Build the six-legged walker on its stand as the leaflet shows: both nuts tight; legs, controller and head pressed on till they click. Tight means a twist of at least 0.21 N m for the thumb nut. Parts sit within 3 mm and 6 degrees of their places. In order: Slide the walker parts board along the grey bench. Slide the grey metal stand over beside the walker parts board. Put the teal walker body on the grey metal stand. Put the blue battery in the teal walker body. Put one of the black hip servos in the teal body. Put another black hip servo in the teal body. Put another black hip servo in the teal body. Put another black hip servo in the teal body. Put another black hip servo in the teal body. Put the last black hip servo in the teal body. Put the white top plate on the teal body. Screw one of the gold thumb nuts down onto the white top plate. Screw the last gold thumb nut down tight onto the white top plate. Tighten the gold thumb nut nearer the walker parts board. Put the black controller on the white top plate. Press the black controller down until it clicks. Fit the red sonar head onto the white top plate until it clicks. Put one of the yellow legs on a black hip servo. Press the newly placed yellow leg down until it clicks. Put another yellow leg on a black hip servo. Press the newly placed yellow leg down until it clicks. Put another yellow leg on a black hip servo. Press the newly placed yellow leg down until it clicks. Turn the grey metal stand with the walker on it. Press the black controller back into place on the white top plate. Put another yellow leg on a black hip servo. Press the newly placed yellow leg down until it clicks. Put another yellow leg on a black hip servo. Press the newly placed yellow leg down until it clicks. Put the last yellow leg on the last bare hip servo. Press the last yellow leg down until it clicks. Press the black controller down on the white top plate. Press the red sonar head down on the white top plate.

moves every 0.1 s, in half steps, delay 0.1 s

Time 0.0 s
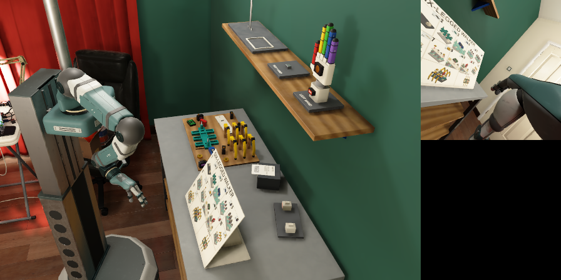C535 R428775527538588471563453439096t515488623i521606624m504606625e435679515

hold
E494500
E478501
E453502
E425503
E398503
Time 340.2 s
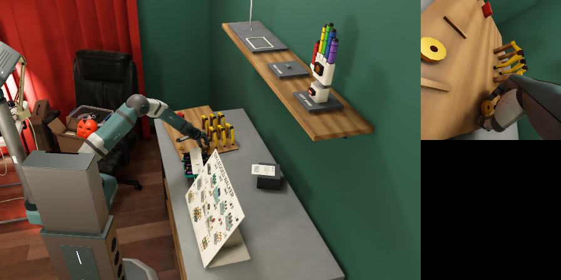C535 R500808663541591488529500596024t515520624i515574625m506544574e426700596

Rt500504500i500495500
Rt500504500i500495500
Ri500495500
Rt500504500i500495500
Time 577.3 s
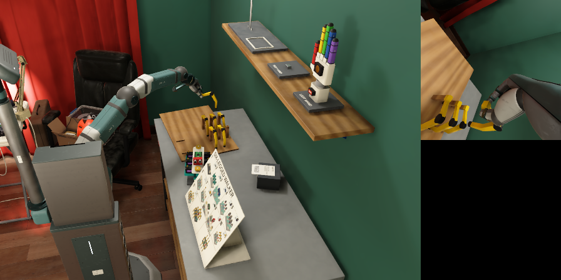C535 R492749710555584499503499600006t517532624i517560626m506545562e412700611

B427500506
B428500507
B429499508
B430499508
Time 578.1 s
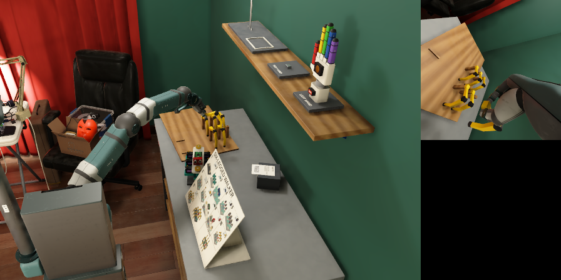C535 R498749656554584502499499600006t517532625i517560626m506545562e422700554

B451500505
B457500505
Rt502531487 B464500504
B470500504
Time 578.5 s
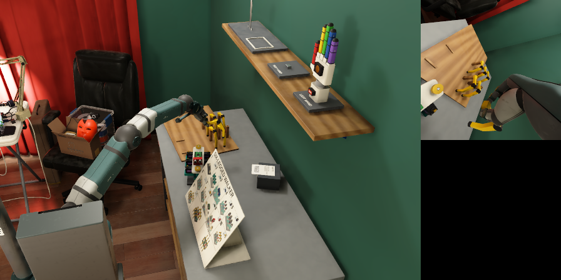C535 R501749637554584503497499600006t517532625i517560626m506545562e426700534

B478500503
B486500502
B493500500
hold
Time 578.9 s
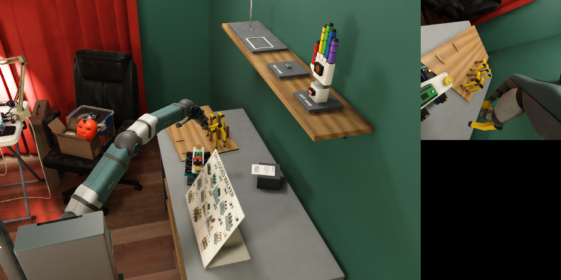C535 R501749629554584503496499600006t516532624i517561626m506545562e428700525

hold
hold
R501518503 B500500500
R500538504
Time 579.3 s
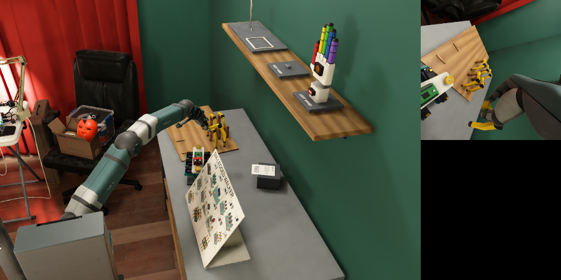C535 R501749628554584503496499600006t516532624i517561626m506545562e428700524

R499558509499498497500
R500568512499496497500
R499584513499496497500
R499592513t505531487
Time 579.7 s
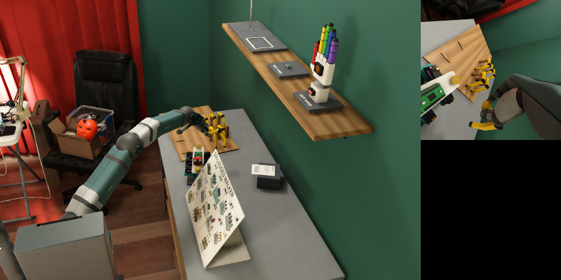C535 R501761630555583503495499600006t516532624i517561626m506545562e429704526

R499586513499496497500
R500572512
R499554506
R499538502
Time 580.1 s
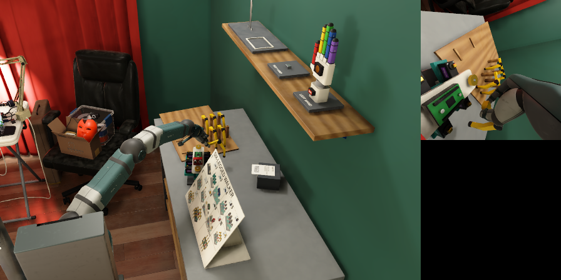C535 R502778633556582504493500600006t517532624i517561626m506545562e431712530

R500518500501500498500
hold
hold
hold
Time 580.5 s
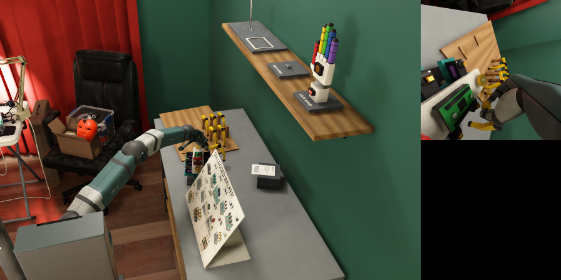C535 R501784633557582505492500600006t517532624i517561626m506545562e431714531

hold
R500506500502502501500
R503512499503504502500
R503514499
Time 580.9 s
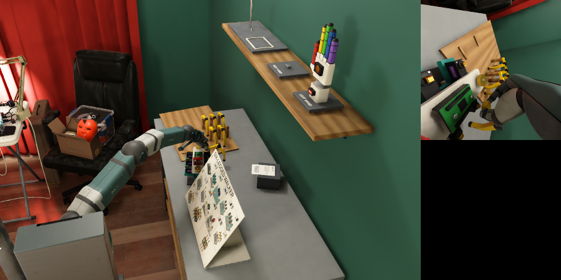C535 R501785633556582505493499600006t517532624i517561626m506545562e431715531

R500512500
R500508500
R503504499
R502500501
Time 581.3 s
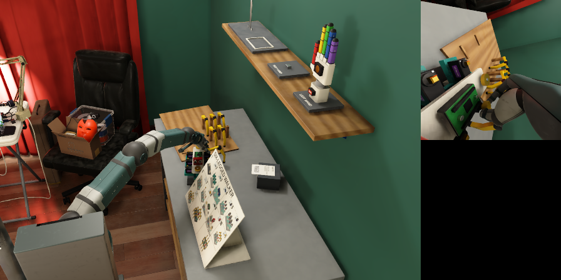C535 R502787633556583505494498600006t517532624i517561626m506545562e432716531

hold
R496500502
hold
R498502499
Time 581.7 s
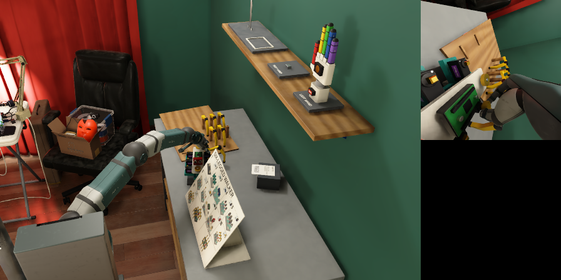C535 R502787633556583505494498600006t517532624i517561626m506545562e432716531

R499500497
R500500496
R501500498
R502500501
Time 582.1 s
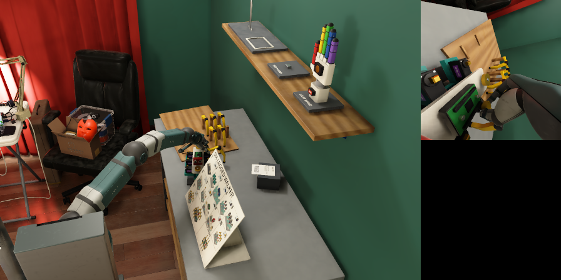C535 R502787633556583505494498600006t517532624i517561626m506545562e432716531

hold
R502500501
R500502500
R500506500
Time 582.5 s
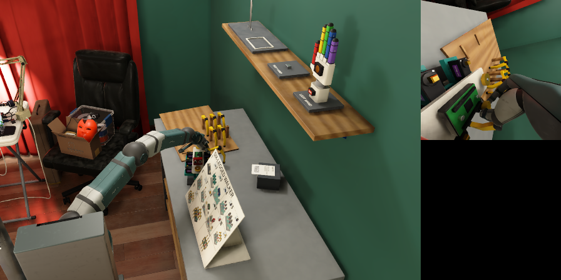C535 R502787633556583505494498600006t517532624i517561626m506545562e432716531

R500510500
R500508500
hold
hold
Rt502524491i503477490
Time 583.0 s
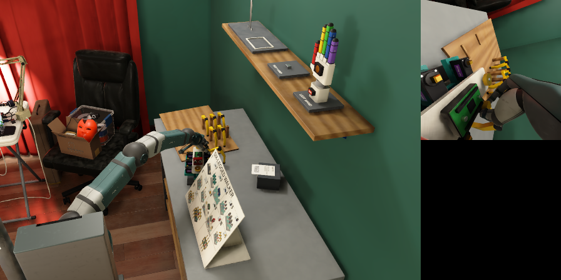C535 R502788633556583505494498600006t517532624i517561626m506545562e432717531

Rt501508498i501492498
Rt500499500i500501500
Rt500497500i500503500
Rt500495500i500505500
Rt500493499i499507499m500499505
Rt499495500i499505500m500498507
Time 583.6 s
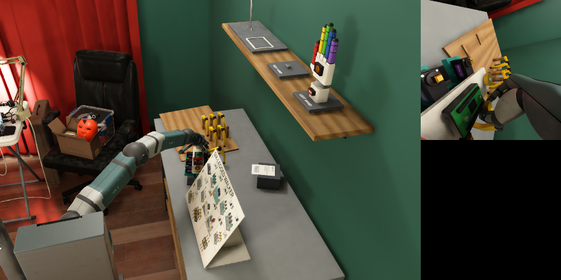C535 R502789633556583505494498600012t516528625i517565626m506545562e432717531

Rt499498500i499502500m500499508
R498496499m500500506
R500480500m500500502
R500466500501502503500t500506500i500494500m500500504
